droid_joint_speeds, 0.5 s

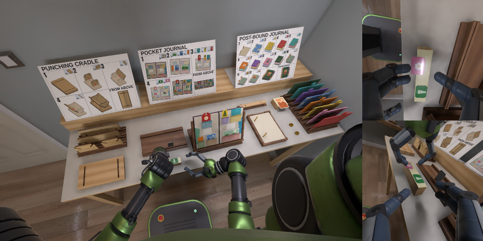R joints 21 -21 99 50 -108 -39, 347 -96 885, 50 81 -29, 81 -33 48, 50, tips 0 -34 145, 12 33 147, -12 33 146. L joints -43 -16 113 -32 -68 -130, 368 36 872, 5 0 -100, 100 6 5, 41, tips 0 29 130, 12 -29 131, -12 -29 131. Torso joints 712. Base. Camera 99 -12 1704, 52 -9 -85, -18 -98 0

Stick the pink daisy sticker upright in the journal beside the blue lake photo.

[0.00, 0.00, 0.00, 0.00, 0.00, 0.00, 0.60, 0.000, 0.000, 0.000, 0.000, 0.000, 0.000, 0.000, 0.000, 0.000, 0.01, -0.01, 0.00, 0.00, 0.02, 0.00, 0.68, 0.000, 0.000, 0.000, 0.000, 0.000, 0.000, 0.000, 0.000, 0.000, 0.000, 0.000, 0.000, 0.000]
